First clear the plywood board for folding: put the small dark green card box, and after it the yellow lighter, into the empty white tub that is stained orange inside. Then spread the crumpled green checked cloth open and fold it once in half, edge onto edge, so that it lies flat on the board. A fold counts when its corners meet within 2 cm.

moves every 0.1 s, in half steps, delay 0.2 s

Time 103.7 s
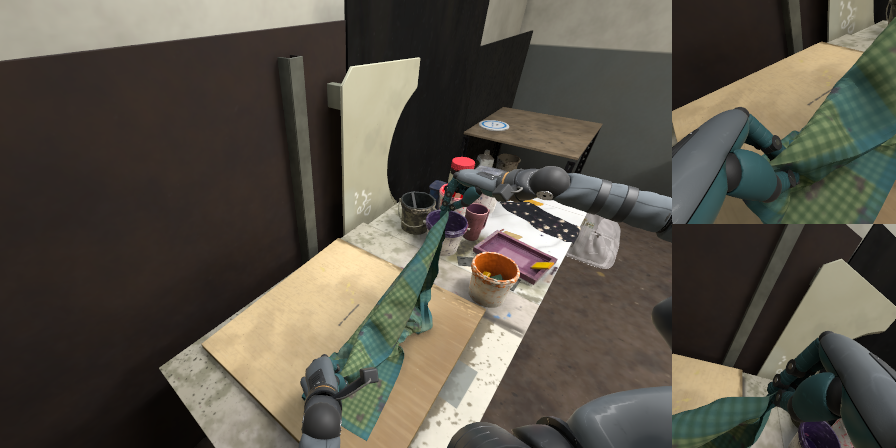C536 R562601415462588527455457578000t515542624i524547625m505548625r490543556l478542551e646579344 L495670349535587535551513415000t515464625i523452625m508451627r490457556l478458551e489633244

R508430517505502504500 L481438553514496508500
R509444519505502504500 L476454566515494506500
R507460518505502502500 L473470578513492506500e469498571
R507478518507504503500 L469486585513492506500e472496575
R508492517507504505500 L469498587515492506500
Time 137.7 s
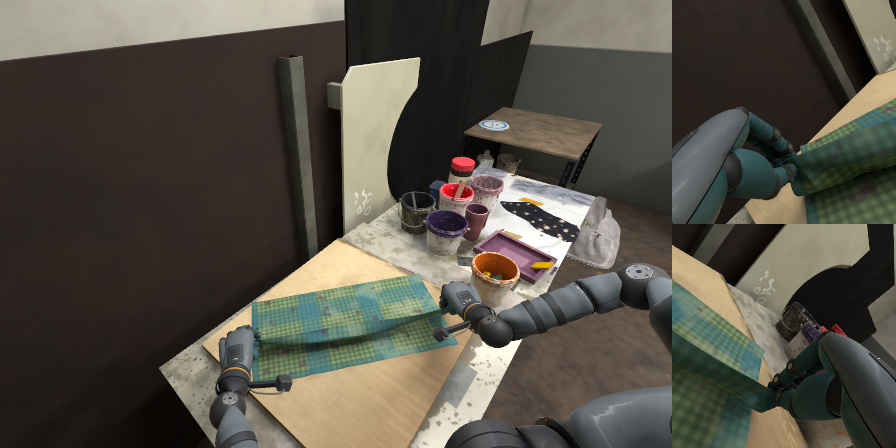C536 R567675393503590544483457589000t515542625i524548625m505547625r490543556l478542551e629611349 L444675366499580560522559422000t516456623i524445626m506448624r490457556l478458551e484639263

hold
hold
hold
hold
hold
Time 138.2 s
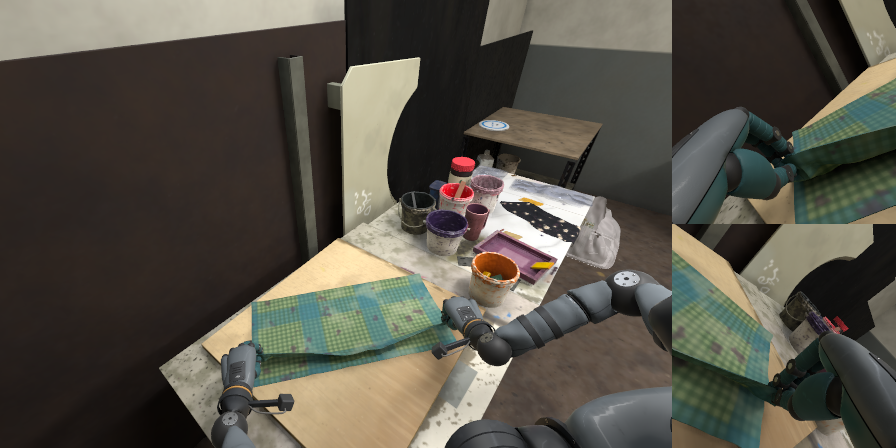C536 R568679390506590544484458589000t515542625i524548625m505547625r490543556l478542551e628611349 L445679363500580560522558422000t516456623i524445626m506448624r490457556l478458551e485641263

L501496498
R500498500
hold
L503498499
R503500499
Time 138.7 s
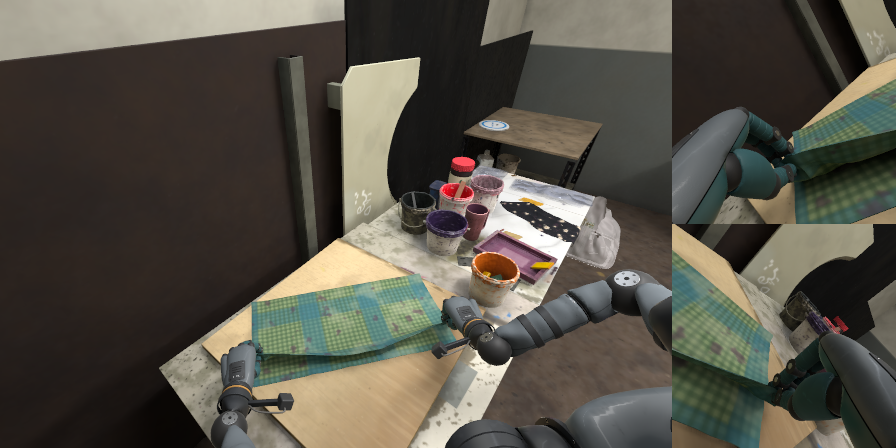C536 R568679390506590543484458589000t515542625i524548625m505547625r490543556l478542551e627611349 L445679363500580560522558422000t516456623i524445626m506448624r490457556l478458551e485641263

hold
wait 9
R504508491 L503508493
R505520485e487504499 L506518487
R504524482e477502498 L505522485
R503522484e481502498 L504522486
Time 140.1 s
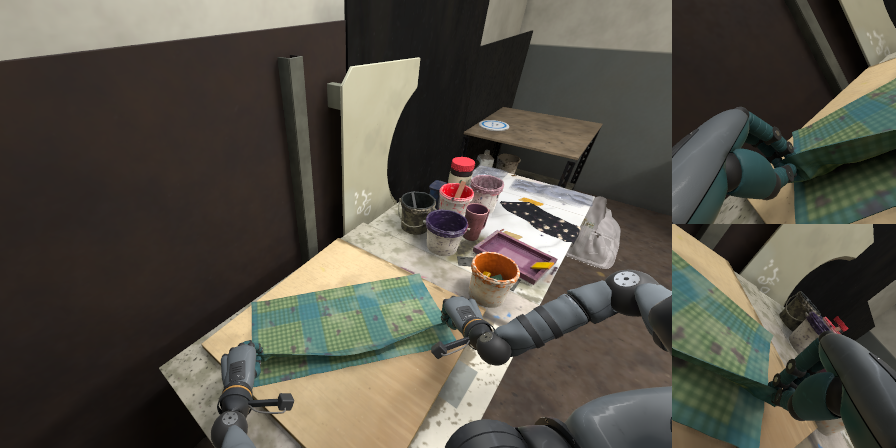C536 R568680389506590543484458589000t515542625i524548625m505547625r490543556l478542551e627612349 L445681362500580560522558422000t516456623i524445626m506448624r490457556l478458551e486642263

R505522485e486504498 L504522486
R506520487t502518493e486504498 L504520486m500505498
R504510491t501510496i498497499m501499498r500499502l500499501 L504508491t500494497i499504498m500500499r500501502l500501501
Rt501495499i501510501m501511500r500499504l501498506 Lt500508500i500494499m501491500r500503504l501501503
R501498498t500485500i500517501m501519501r500497507l501498505 L503496497t499517501i500488500m501485501r500502508l501502507
